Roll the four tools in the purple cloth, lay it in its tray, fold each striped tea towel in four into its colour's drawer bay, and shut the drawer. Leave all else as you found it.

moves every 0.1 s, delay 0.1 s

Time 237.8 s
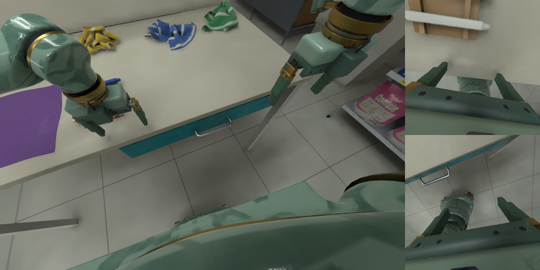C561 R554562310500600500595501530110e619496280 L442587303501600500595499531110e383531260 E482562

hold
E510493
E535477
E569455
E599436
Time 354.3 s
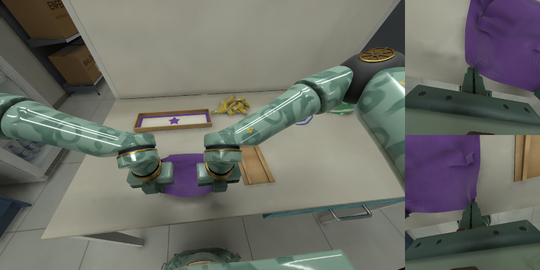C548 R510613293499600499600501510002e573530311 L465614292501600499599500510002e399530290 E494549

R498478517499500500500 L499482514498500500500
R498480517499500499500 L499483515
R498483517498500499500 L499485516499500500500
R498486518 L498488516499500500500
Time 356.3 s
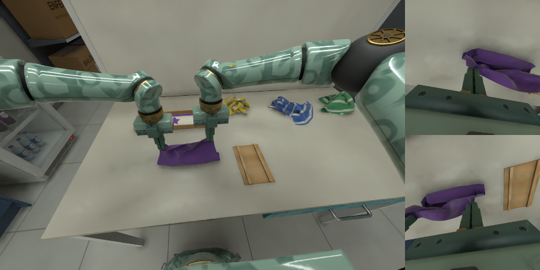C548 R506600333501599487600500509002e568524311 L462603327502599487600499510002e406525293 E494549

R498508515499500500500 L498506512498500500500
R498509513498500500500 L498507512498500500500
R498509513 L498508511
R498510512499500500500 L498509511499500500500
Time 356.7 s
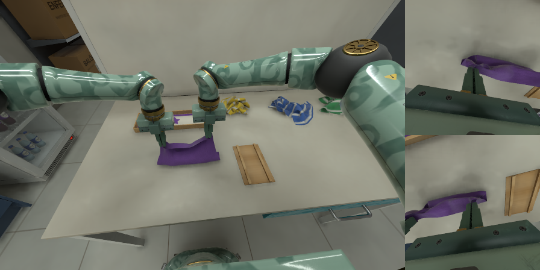C548 R505603339501599484600500509002e564527312 L461606331502599484600500510002e409527294 E494549

R499511512499500500500 L499510510498500500500
R499512511499500500500 L499510509
R499512508499500500500 L500510507499500500500
R499512506499500500500 L500510505499500500500
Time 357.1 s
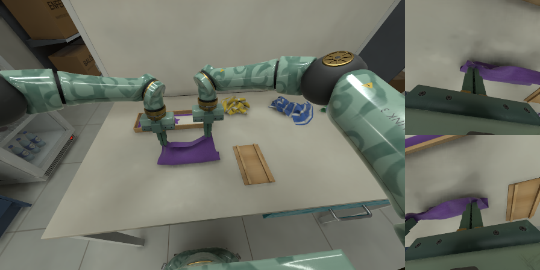C548 R505609344502598482600500509002e559533313 L461611336502598481600500510002e413532296 E494549

R500513504499500500500 L500510503499500500500
R500514503499500500500 L500511502499500500500
R500515502499500500500 L500513502
R500516501499500500500 L500513502499500500500
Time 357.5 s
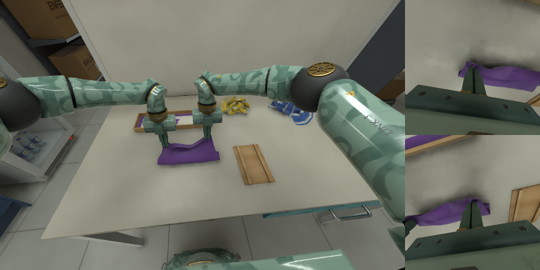C548 R505615346502598479600500509002e556537313 L461616337502598479600500510002e415535297 E494549

R500517501499500500500 L500514501
R500516501 L501514500499500500500
R500514500 L501513500
R500512500500500500500 L500510500
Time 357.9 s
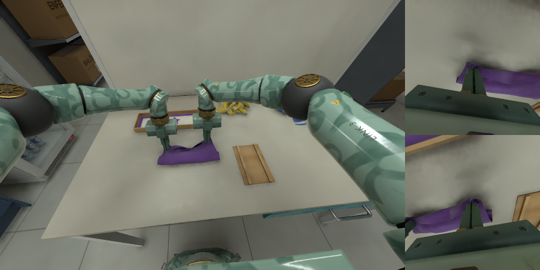C548 R504621346502598478600500509002e554541313 L461622337502597478600500510002e417539298 E494549

R500509500499500500500 L499507500
R500506499 L499504500500500499500
L500501500
hold
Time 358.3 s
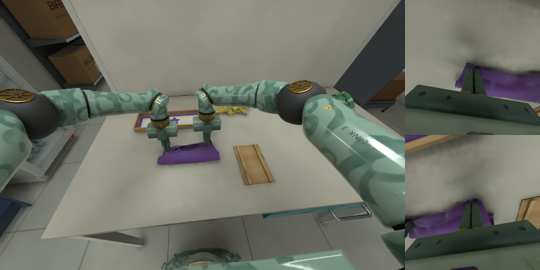C548 R505625346502597477600500510002e552544312 L460624338503597477600499510002e418541298 E494549

hold
hold
hold
R501499500500500500514 L499500500500499501507
R502499501501501500516 L498500500500499501516
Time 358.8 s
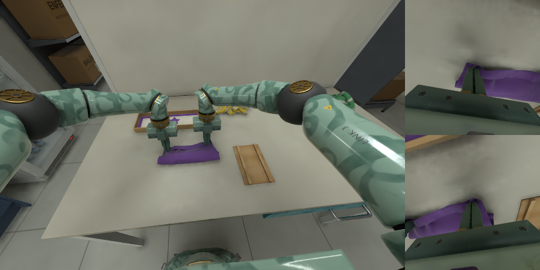C548 R505625346502597477600500510013e552544312 L460625338503597478599500510008e418541298 E494549

R504499501502501500500 L497499501502499501500
R504499501503501500508 L496499501503498501508
R504498502503502500500 L496499502503498501500
R503498503503503500506 L495499502503498501503
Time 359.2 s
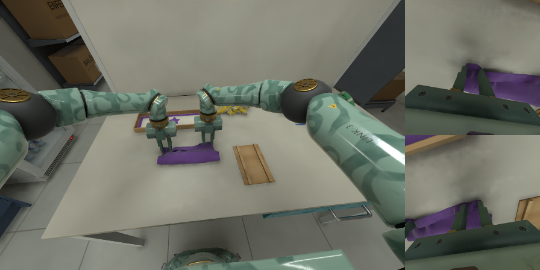C548 R506624347501598481600500507026e555543313 L459625339502598481599501513026e416541298 E494549

R502496504504503500500 L495497504504498501500
R501493505505504499505 L496494505504498501503
R501489506505505499500 L496491506505497501500
R500486506505506500504 L495488506505497501500
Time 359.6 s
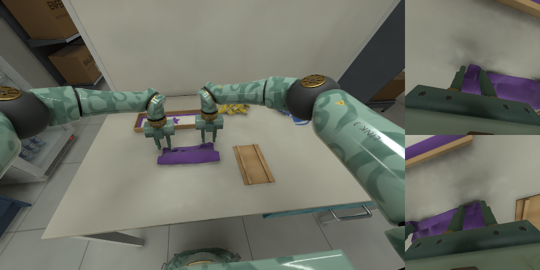C548 R507622349501599486600499502037e557542313 L457623340501599486599501516032e415539297 E494549

R500486505505507500500 L494486506505497500500
R500489503504508500503 L494486504504496500504
R499492501503509500500 L492487500503496501500
R499494499502509499504 L491487497502496501500
